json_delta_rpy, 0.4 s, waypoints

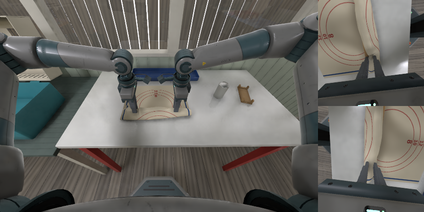R 502 -91 893, 1 0 -100, 100 1 1, 18. L 494 129 894, 0 0 -100, -100 -2 0, 18. Base. Head 0 49. Camera 133 0 1334, 66 0 -75, 0 -100 0

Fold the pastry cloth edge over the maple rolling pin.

{"right": {"position": {"x": -1.4, "y": -0.1, "z": -3.4}, "rotation": {"roll": 0.0, "pitch": 0.5, "yaw": 0.1}}, "left": {"position": {"x": 13.1, "y": 0.5, "z": -0.7}}}
